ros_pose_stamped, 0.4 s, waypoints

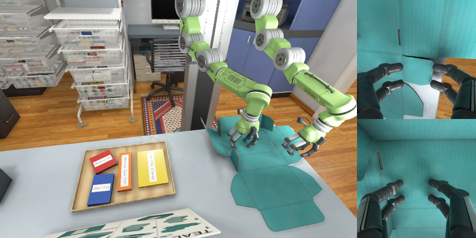R 567 -28 897, 1 1 -100, -2 100 1, 49, tips 19 -33 146, 18 31 146, -18 32 146, -18 -34 146. L 653 178 901, 1 -28 -96, 0 96 -28, 52, tips 18 36 133, 18 -32 131, -18 -32 131, -18 36 132. Base. Camera 1049 -427 1500, -74 16 -65, 17 98 5
right_pose: {position: {x: 0.5674, y: -0.0277, z: 0.8972}, orientation: {x: -0.010, y: 1.000, z: 0.003, w: 0.005}}
right_gripper: {position: 0.0486}
right_thumb: {thumb_x: 0.0188, thumb_y: -0.0332, thumb_z: 0.1460}
right_index: {index_x: 0.0184, index_y: 0.0314, index_z: 0.1462}
right_middle: {middle_x: -0.0184, middle_y: 0.0324, middle_z: 0.1461}
right_ring: {ring_x: -0.0184, ring_y: -0.0340, ring_z: 0.1460}
left_pose: {position: {x: 0.6528, y: 0.1778, z: 0.9006}, orientation: {x: -0.002, y: 0.990, z: -0.144, w: 0.003}}
left_gripper: {position: 0.0518}
left_thumb: {thumb_x: 0.0184, thumb_y: 0.0362, thumb_z: 0.1325}
left_index: {index_x: 0.0184, index_y: -0.0316, index_z: 0.1308}
left_middle: {middle_x: -0.0184, middle_y: -0.0319, middle_z: 0.1307}
left_ring: {ring_x: -0.0184, ring_y: 0.0355, ring_z: 0.1316}
base: {forward: 0.0000, left: 0.0000, turn_left: 0.000}

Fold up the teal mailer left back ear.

right_pose: {position: {x: 0.5636, y: -0.0286, z: 0.8771}, orientation: {x: -0.008, y: 1.000, z: -0.001, w: 0.001}}
right_gripper: {position: 0.0706}
right_thumb: {thumb_x: 0.0188, thumb_y: -0.0332, thumb_z: 0.1470}
right_index: {index_x: 0.0184, index_y: 0.0536, index_z: 0.1490}
right_middle: {middle_x: -0.0184, middle_y: 0.0327, middle_z: 0.1461}
right_ring: {ring_x: -0.0184, ring_y: -0.0380, ring_z: 0.1477}
left_pose: {position: {x: 0.6557, y: 0.1620, z: 0.9218}, orientation: {x: -0.003, y: 0.989, z: -0.148, w: 0.001}}
left_gripper: {position: 0.0350}
left_thumb: {thumb_x: 0.0184, thumb_y: 0.0259, thumb_z: 0.1303}
left_index: {index_x: 0.0184, index_y: -0.0314, index_z: 0.1308}
left_middle: {middle_x: -0.0184, middle_y: -0.0313, middle_z: 0.1310}
left_ring: {ring_x: -0.0184, ring_y: 0.0272, ring_z: 0.1295}
base: {forward: 0.0000, left: -0.0001, turn_left: 0.000}
